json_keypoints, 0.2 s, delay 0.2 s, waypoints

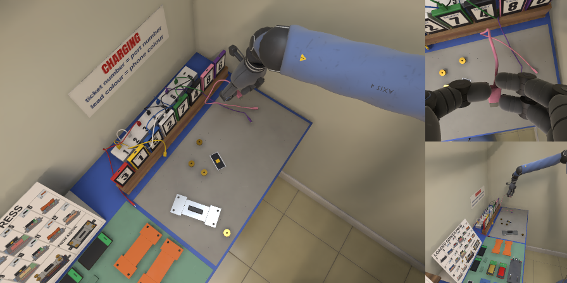R 255 -1052 1104, 14 -14 -98, -89 -46 -6, 6, tips 0 -18 159, 15 8 161, -15 14 159. Base. Camera 427 -610 1880, -8 -35 -94, -98 19 1
{"arm": {"points": [238.1, -1034.8, 1221.3, 267.0, -1046.1, 1104.6, 243.7, -1058.0, 1102.9], "thumb": [0.0, -17.5, 158.5], "index": [15.2, 7.9, 160.7], "middle": [-15.2, 14.4, 159.5]}, "base": [0.0, 0.0, 0.000]}

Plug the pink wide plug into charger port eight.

{"arm": {"points": [243.0, -1093.0, 1277.1, 274.9, -1111.9, 1162.5, 257.8, -1122.3, 1161.2], "thumb": [0.0, -13.5, 156.3], "index": [15.2, 3.7, 158.1], "middle": [-15.2, 11.7, 158.5]}, "base": [-0.1, 0.0, -0.001]}
